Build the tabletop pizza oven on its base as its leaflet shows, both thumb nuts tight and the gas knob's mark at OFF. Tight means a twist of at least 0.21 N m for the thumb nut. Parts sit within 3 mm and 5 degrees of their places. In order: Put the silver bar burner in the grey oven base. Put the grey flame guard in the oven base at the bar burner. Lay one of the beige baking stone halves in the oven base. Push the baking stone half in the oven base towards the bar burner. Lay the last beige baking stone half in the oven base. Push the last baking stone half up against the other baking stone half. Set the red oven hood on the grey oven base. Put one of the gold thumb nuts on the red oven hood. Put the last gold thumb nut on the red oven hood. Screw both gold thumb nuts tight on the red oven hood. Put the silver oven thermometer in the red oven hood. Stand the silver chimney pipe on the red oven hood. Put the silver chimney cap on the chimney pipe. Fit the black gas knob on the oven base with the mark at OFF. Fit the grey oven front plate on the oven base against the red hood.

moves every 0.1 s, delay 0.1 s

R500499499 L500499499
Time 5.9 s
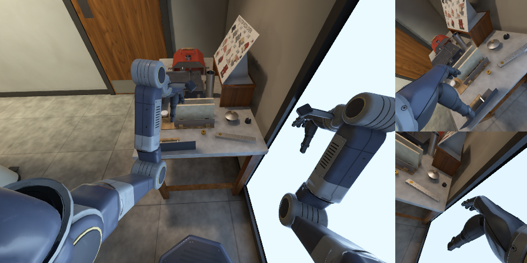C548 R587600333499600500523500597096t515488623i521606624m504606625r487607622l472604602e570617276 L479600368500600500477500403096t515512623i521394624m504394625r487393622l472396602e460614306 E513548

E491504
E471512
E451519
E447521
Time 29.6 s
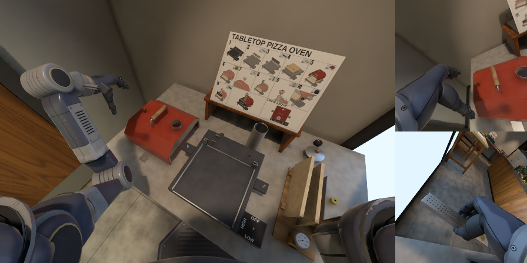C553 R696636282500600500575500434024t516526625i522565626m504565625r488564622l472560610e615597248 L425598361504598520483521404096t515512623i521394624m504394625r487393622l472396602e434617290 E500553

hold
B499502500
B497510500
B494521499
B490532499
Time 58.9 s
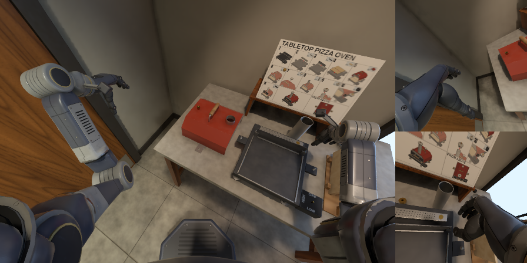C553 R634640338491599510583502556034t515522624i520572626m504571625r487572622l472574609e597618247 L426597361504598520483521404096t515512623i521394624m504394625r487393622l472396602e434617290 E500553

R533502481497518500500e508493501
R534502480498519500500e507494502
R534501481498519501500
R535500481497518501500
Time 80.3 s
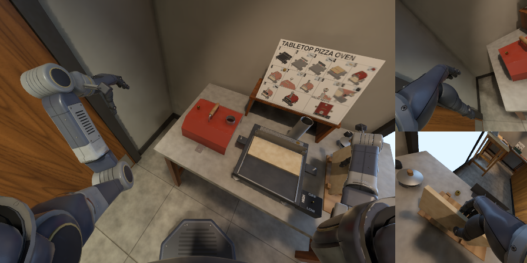C553 R670662319499599514593506463027t515526625i521567626m504567625r488567622l472569609e599615257 L426597361504598520483521404096t515512623i521394624m504394625r487393622l472396602e434617290 E500553

Rt500505500i500494500m500495500r500494500l500495500
Rt500505500i500494500m500495500r500494500l500495500
Rt500505500i500494500m500495500r500494500l500494500
Rt500505500i500494500m500495500r500494500l500494500
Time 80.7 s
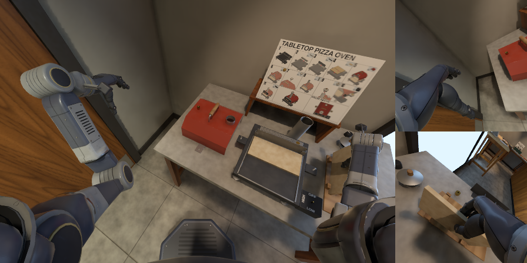C553 R670662319499599514593506463014t515531625i521560626m504561625r488560622l472563609e599615257 L426597361504598520483521404096t515512623i521394624m504394625r487393622l472396602e434617290 E500553

Rt500505500i500497500m500495500r500494500l500494500
Rt500500499i500499499m500495500r500494500l500494500
Rt500500499m500495500l500494500
R499499499t500508498i499494498m500499499r500498499
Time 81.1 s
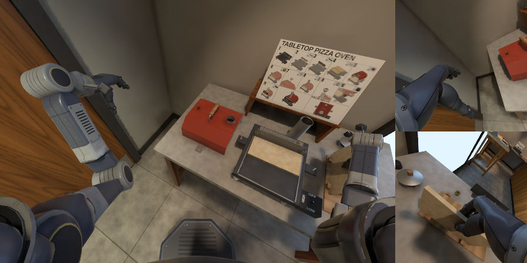C553 R670662319499599514593506463010t515532625i521558626m504555626r487553622l472555610e599615257 L426597361504598520483521404096t515512623i521394624m504394625r487393622l472396602e434617290 E500553

R500497499t501522494i499489497m500498498r500497499
Rt503532487i499484494m500495496r500496498
R499496499t504533485i499481492m501492496r501495498
R499488499r501494497l500499500
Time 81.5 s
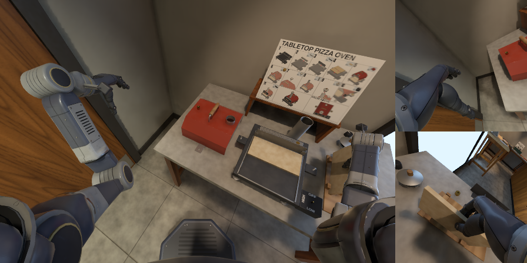C553 R670662319499599514593506463006t516535625i523557626m504556625r487553622l472553609e599615257 L426597361504598520483521404096t515512623i521394624m504394625r487393622l472396602e434617290 E500553

R499477499i497480492
R500467499t501532485
R499461498500500500500e510490501
R499456498m500494497l501499499e512488501
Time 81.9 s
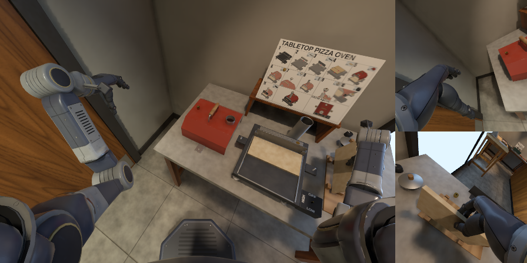C553 R670653318499599514593506463006t518534625i527555626m505555625r487553622l472552610e601613257 L425597361504598520483521404096t515512623i521394624m504394625r487393622l472396602e434617289 E500553

R500454499e512487503
R499458498e511488504
R499462498i492482491l501499500e510488504
R499469498e508490504
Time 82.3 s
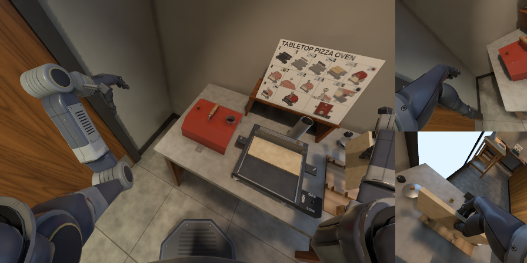C553 R670633318499599513593506463006t518533625i527555626m505554624r487553622l473552609e605608258 L425597361504598520483521404096t515512623i521394624m504394625r487393622l472396602e434617290 E500553

R498476499e506491504
R497486500
Ri493480491m500495498l502499499
R499497499
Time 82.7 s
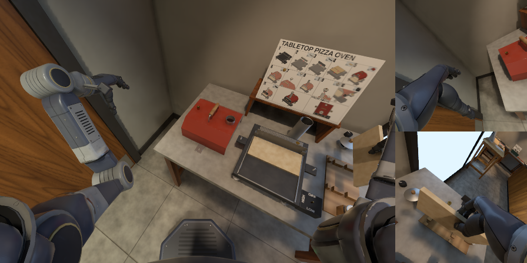C553 R670628318499599514593506463006t517533625i526555626m505554624r487553622l473552609e607606259 L425598361504598520483521404096t515512623i521394624m504394625r487393622l472396602e434617289 E500553

hold
Ri499479490l498501500
B500500494
B500500484
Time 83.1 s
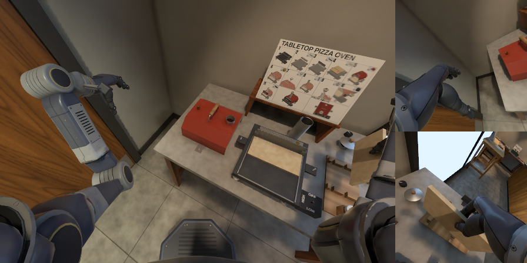C553 R670628318499599513593506463006t516535625i517557626m505555625r487551621l474551608e607606258 L425598361504598520483521404096t515512623i521394624m504394625r487393622l472396602e434617290 E500553

Ri503481491r501497499 B500500472
B500500462
B501500452
B501500443
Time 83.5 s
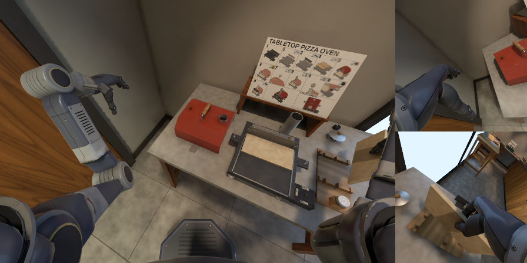C553 R670628318499599513593506463005t516535624i516557625m504555625r488550621l472552609e608606256 L426598361504598520483521404096t515512623i521394624m504394625r487393622l472396602e435617291 E500553

Rt500531485i504479491r500498499 B500500436
B500499431
B501499427
B501500424
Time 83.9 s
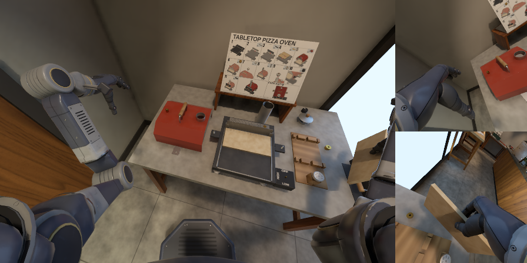C553 R670628318499599514593506463005t516536624i516557626m504555625r487550621l472552609e607606259 L425598361504598520483521404096t515512623i521394624m504394625r487393622l472396602e434617289 E500553

B500500423
B500500424
B500500428
Rt500531486i503478490m500494497 B500500433
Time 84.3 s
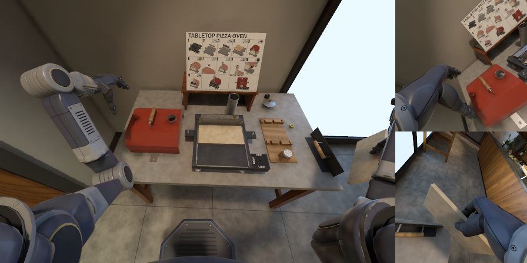C553 R670628318499599514593506463005t516536624i516557626m504555625r487550621l472552609e608606256 L425598361504598520483521404096t515512623i521394624m504394625r487393622l472396602e435617291 E500553

B501499439
B501499446
Rt498532486i496481492 B500500455
B500500465
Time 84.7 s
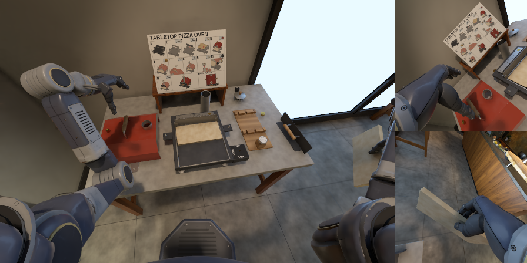C553 R670628318499599513593506463006t515533625i525555625m504555625r487553622l472552609e606606258 L425598361504598520483520404096t515512623i521394624m504394625r487393622l472396602e433617289 E500553

B500500476
Rt500534485m500495498r502494498l501499500 B500500487
hold
hold
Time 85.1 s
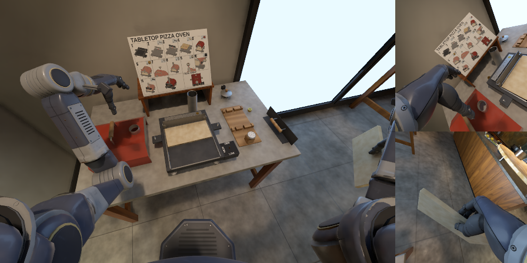C553 R670628318499599514593506463006t515534625i524555626m504555625r488553623l472552609e607606259 L425598361504598520483521404096t515512623i521394624m504394625r487393622l472396602e434617290 E500553

hold
hold
hold
hold
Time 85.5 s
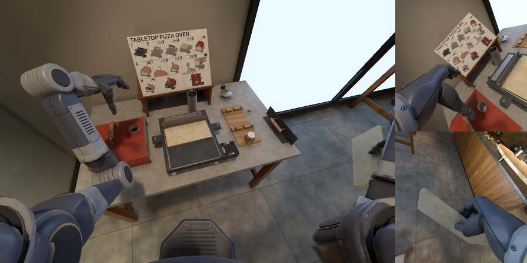C553 R670628318499599513593506463006t515534625i524555626m504555625r488553623l473552609e607606259 L425598361504598520483521404096t515512623i521394624m504394625r487393622l472396602e434617289 E500553

Re494504508
R498496499e488508514
Ri496481491l501499500e486509516
Re486507516
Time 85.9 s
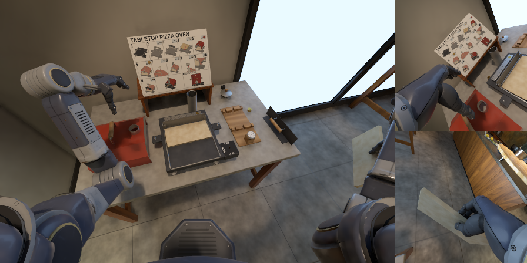C553 R670628318499599514593506463006t515534625i524555626m504555625r488553623l473552609e603609263 L425598361504598520483521404096t515512623i521394624m504394625r487393622l472396602e434617289 E500553

Re486506516
Re486505517
Re486504517
Re487502517
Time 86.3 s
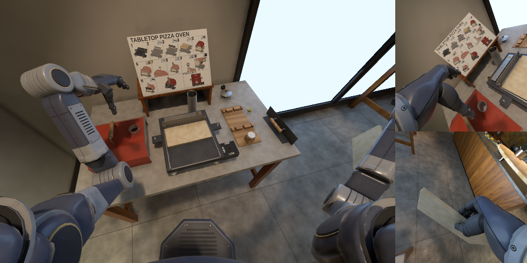C553 R670628318499599514593506463006t515534625i524555626m504555625r488553623l473552609e596612270 L425598361504598520483521404096t515512623i521394624m504394625r487393622l472396602e434617289 E500553

Rt501533485m501495498l501498499e487501517
R490497499501497498500
R476498500502493496500e479518495
R463499500504489494500
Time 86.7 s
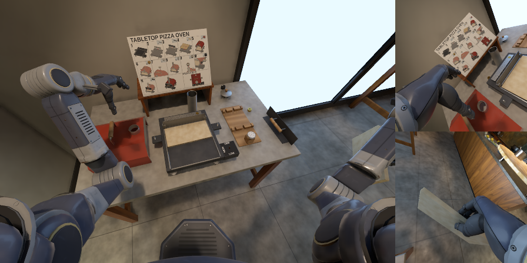C553 R667628318500599514594505467006t515534625i524555626m504555625r488553623l473551609e589616273 L425598361504598520483521404096t515512623i521394624m504394625r487393622l472396602e434617289 E500553

R455499500505486493500i496480490m500496498
R450499500505484493500
R449499501505484492500
R450498501506484492500
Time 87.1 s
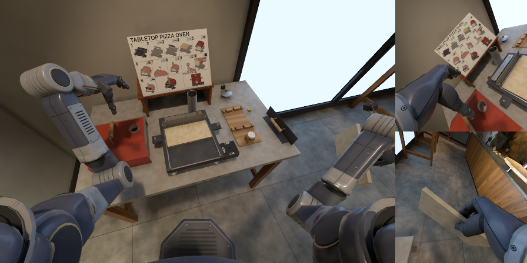C553 R648629319507597522599496488006t514534625i520556626m504555625r488552622l473551609e573628262 L425597361504598520483521404096t515512623i521394624m504394625r487393622l472396602e434617290 E500553

R451497501506484493500t503533485i500480491l499501500
R451498501506484493500
R450499501506484492500
R450498502505484492500
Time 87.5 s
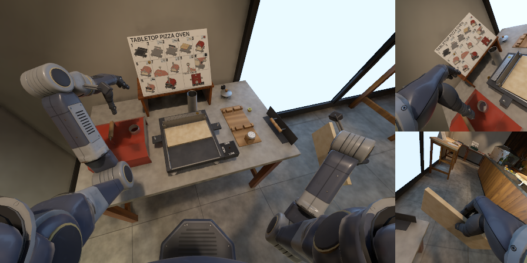C553 R626630321512594532598484511006t514534625i517556626m504555625r488551622l473551608e556634247 L426597361504598520483521404096t515512623i521394624m504394625r487393622l472396602e434617290 E500553

R451497503505484492500
R452498503506484493500
R453499501506484493500
R453499501506484492500
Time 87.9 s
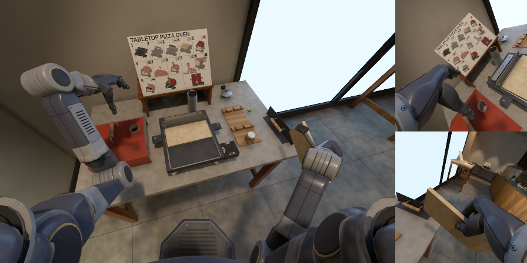C553 R602630323514589544588469535006t514534625i516556626m504555625r488551622l472552608e542632229 L426598361504598520483521404096t515512623i521394624m504394625r487393622l472396602e434617290 E500553

R451497501505484492500e474484460
R450496500505484493500e482482460
R452496499506484493500i503478490r500497499e493482459
R452496499506484492500e499482462
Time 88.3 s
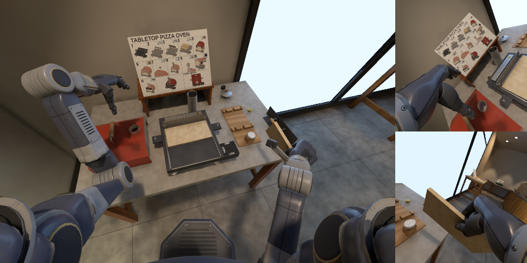C553 R583630324512585552575458551006t514534625i516556626m504555625r488551622l472552608e534625211 L426598361504598520483521404096t515512623i521394624m504394625r487393622l472396602e435617289 E500553

R451496499506484492500e500482467
R451496500506483493500i499479490r500495498e501484473
R453497501506483493500e500486480
R454497502506484492500e501489485
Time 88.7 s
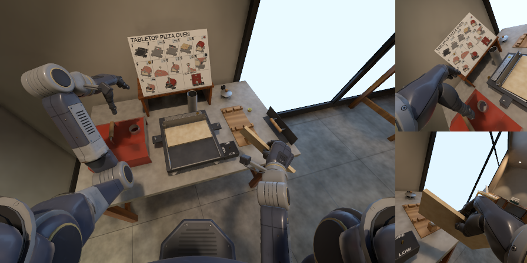C553 R559629325507578562552444564006t514534625i520556626m504555625r487552623l472552609e533617199 L426598361504598520483521404096t515512623i521394624m504394625r487393622l472396602e434617290 E500553

R453498502506484492500e504492489
R453499501506484493500e503494492
R453500501506484493500e506497496
R453501501506484492500e504499499
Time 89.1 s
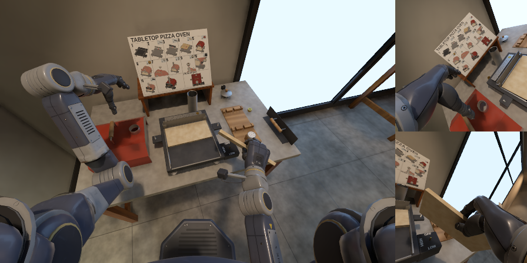C553 R541629326501573569532435569006t514534625i519556626m504555625r487552623l472552609e535614195 L426598361504598520483521404096t515512623i521394624m504394625r487393622l472396602e434617290 E500553

R454504501506484492500
R455507501505484492500
R455508501505484492500
R456512501506484493500
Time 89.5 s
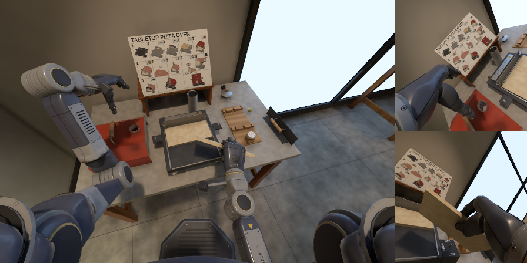C553 R517632327492567573503427568006t514534625i519556626m504555625r487552623l472552609e544618198 L426598361504598520483521404096t515512623i521394624m504394625r487393622l472396602e435617290 E500553

R459517501506484493500
R465520500505485493500
R471523500505486493500
R478522500505488494500t504532486m500497499
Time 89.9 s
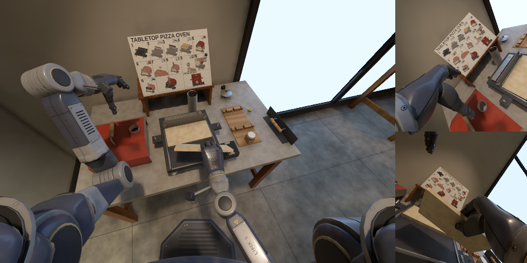C553 R500642328481563575479423560006t514534625i519556626m504555625r487552623l472552609e559626210 L426598361504598520483521404096t515512623i521394624m504394625r487393622l472396602e435617290 E500553

R486518500504491496500
R493511499502495498500
R498503499501498499500
hold
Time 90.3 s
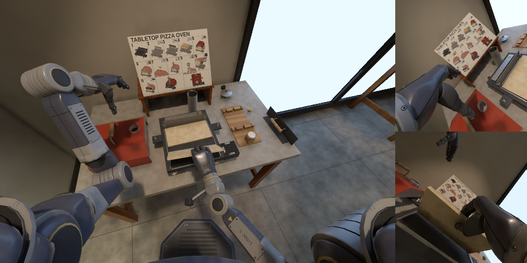C553 R496648329477562575471422555006t515534625i519556626m504555626r487552623l472552609e564628216 L426598361504598520483521404096t515512623i521394624m504394625r487393622l472396602e435617290 E500553

hold
hold
hold
R501498498
R502498498
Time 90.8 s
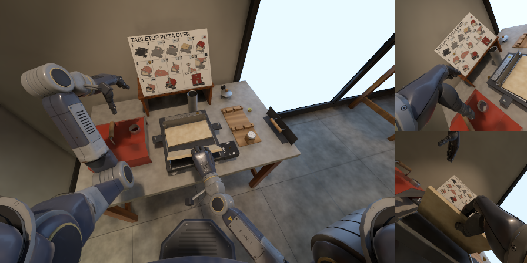C553 R496648329477562575470422555006t515534625i519556626m504555626r487552623l472552609e564628216 L426598361504598520483521404096t515512623i521394624m504394625r487393622l472396602e435617290 E500553

R502498498
Rt502532486i500478490
R501498498
hold
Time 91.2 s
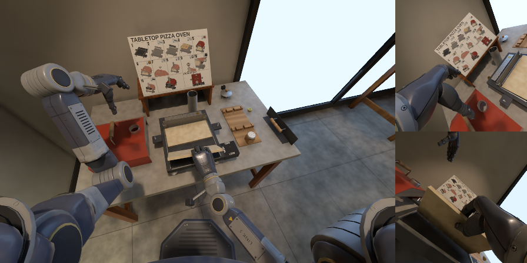C553 R496648328477562575470422555006t516534625i521556626m504555626r487552623l472552609e564628215 L426598361504598520483521404096t515512623i521394624m504394625r487393622l472396602e435617290 E500553

R501498499501500501500t501532486i497480491
R502497500503498502500
R502497500504497503500
R502497500504497503500t498533485i494483492m500498499
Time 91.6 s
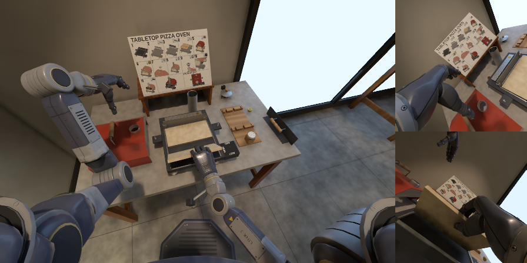C553 R497648329474559576471420552006t518533625i527554626m504554625r487552623l472553609e567628217 L426598361504598520483521404096t515512623i521394624m504394625r487393622l472396602e435617290 E500553

R503499500503497502500r502494497l501498500
R503500500502498502500
R502502500
R503501500501500500500
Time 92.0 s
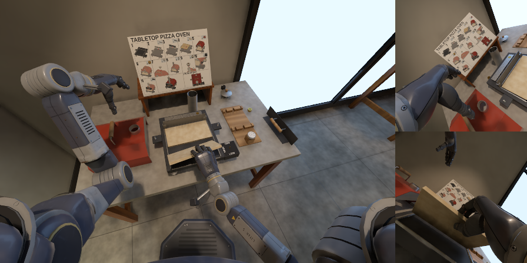C553 R497649329470557577471418550006t517533625i527554626m504554625r488552623l473553610e570628219 L426598361504598520483521404096t515512623i521394624m504394625r487393622l472396602e435617290 E500553

R503500499
R502500498502500499500i493483492r501493497l502497499
R500501498503501498500
R498503497503501497500
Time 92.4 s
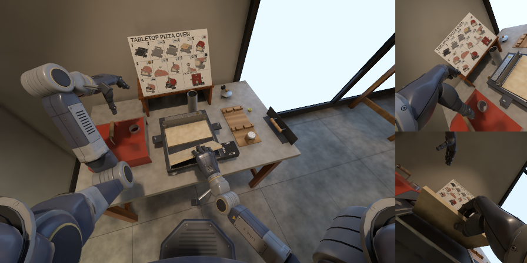C553 R498650330471556578470418548006t517533625i525555626m504554625r488552623l473552609e570628220 L426598361504598520483521404096t515512623i521394624m504394625r487393622l472396602e434617290 E500553

R498505495504500498500i494481491e504501506
R500509492508500500500e509501511
R502513490511501501500e509501513
R503514490512501502500t497533486i495480490m500499500l499500500e505502515
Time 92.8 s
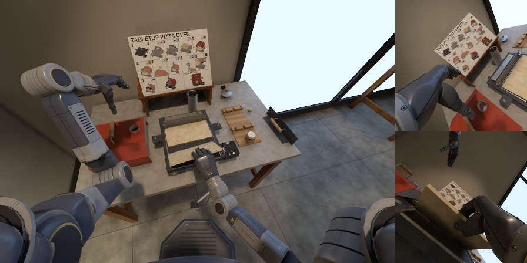C553 R498654327472547584470413539006t517533625i524555626m504554625r488550622l474550609e573628224 L426598361504598520483521404096t515512623i521394624m504394625r487393622l472396602e435617290 E500553

R503513490512501502500e501503516
R502512491512501502500e497505516
R501512493513501502500e493506516
R501512494512501502500m501494496r500497498e488506517
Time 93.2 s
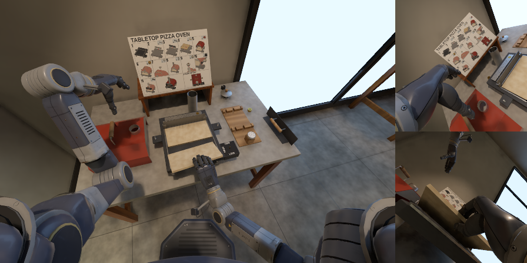C553 R499660324472529591474406522007t517532625i524554625m504554625r488549622l473551609e572630231 L426598361504598520483521404096t515512623i521394624m504394625r487393622l472396602e434617290 E500553

R502512494512501503500e484506515
R502512495512500503500
R502511497512500502500t497534485m500497499
R503507500511501501500
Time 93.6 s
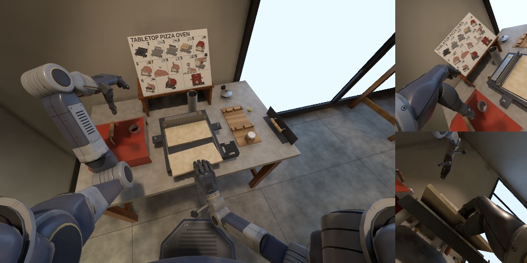C553 R499665322471511595478402505006t517532626i524554625m505552624r488548621l473551609e563633237 L426598361504598520483521404096t515512623i521394624m504394625r487393622l472396602e435617290 E500553

R502506499508501501500
R500506496504501501500
hold
R500501498
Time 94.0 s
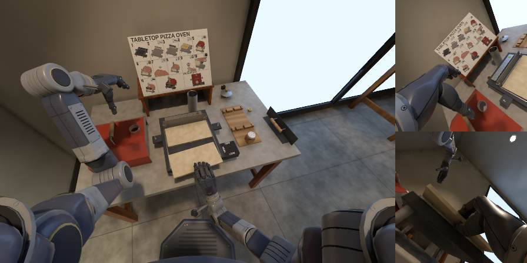C553 R499667322472503596481402497006t517532625i524554625m505552624r487549621l473551609e555634239 L426598361504598520483521404096t515512623i521394624m504394625r487393622l472396602e435617290 E500553

hold
hold
R500499499501500500500
Ri496479490m500497498
R500499499500500500500
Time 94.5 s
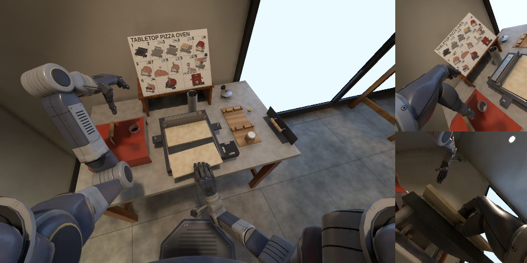C553 R499667322472502596481402497006t516532625i523555625m505552624r487549621l473551609e555634239 L426598361504598520483521404096t515512623i521394624m504394625r487393622l472396602e435617290 E500553

hold
hold
Rt500534485i501480491
Rt499518494i501490496m500498499r501499500
Rt500499500i500499500m500499500r500499500
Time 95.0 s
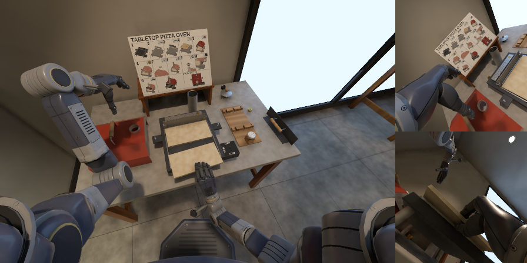C553 R499667322472503596481402497006t514533625i519555625m504553624r487549621l473551609e555634239 L426598361504598520483521404096t515512623i521394624m504394625r487393622l472396602e435617290 E500553

Rt500498500i499501500m500501500r500501500l500502500
Rt500498500i499503500m500503500r499504500l500503500
R501500499t499498499i500504500m500505500r500505500l500505500
Rt500496499i500508500m500509501r500510500l499510500
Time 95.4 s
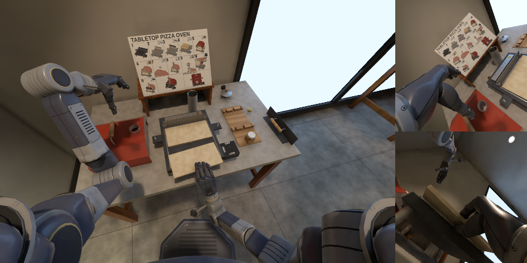C553 R499666322472503596481402497012t515529626i518557625m504555624r487552621l473553609e555634239 L426598361504598520483521404096t515512623i521394624m504394625r487393622l472396602e435617290 E500553

Rt500490499i501514500m500515501r500520501l500517501
Rt500493500i502512500r500516500l500512501
Rt500497500m500508500l500509500
Rr500503500l500506499
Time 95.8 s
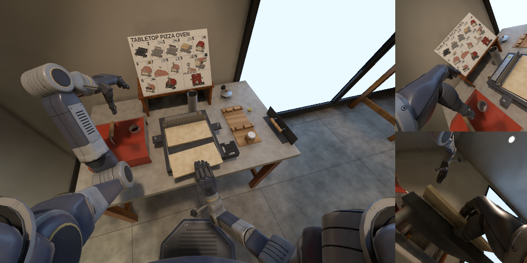C553 R499667322472503596481402497034t515521625i520570625m504569625r487570622l473568610e555634239 L426598361504598520483521404096t515512623i521394624m504394625r487393622l472396602e435617290 E500553

hold
Rl500503500
R501499498497500500500
R502497494491501500500
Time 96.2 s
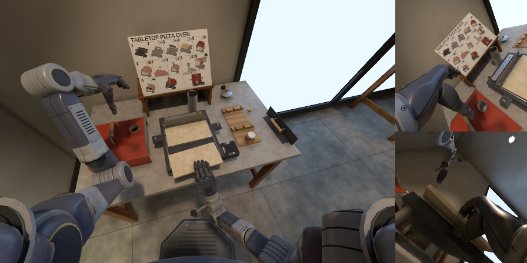C553 R499667322472503596481402498034t515522625i520571625m504571625r487572622l473574609e557634239 L426598361504598520483521404096t515512623i521394624m504394625r487393622l472396602e435617290 E500553

R503495491487502502500i501500500
R504494489484502503500
R503493488483502503500
R503492488483503503500
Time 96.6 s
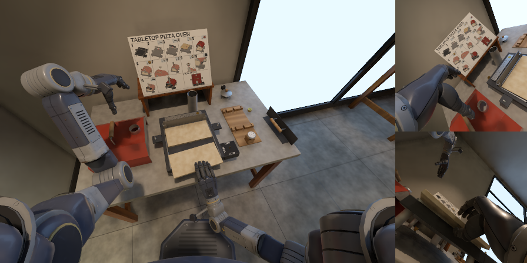C553 R500665318474523594484403519034t515522625i521571625m504571625r487572622l473574609e572631235 L426598361504598520483521404096t515512623i521394624m504394625r487393622l472396602e434617290 E500553

R503493491483503502500
R501494495483502500500
R500495499483501498500
R500495502483500497500
